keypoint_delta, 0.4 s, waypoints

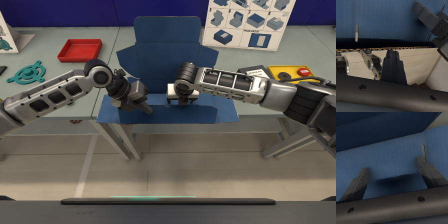R 53 489 373, 0 95 32, 100 0 1, 84. L -71 437 290, 52 85 2, 85 -52 1, 0. Base. Head 0 57. Camera 506, 0 84 54, 100 0 0

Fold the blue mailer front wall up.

R503513498494502494503502495 L507508529492507488483509488 B501500500
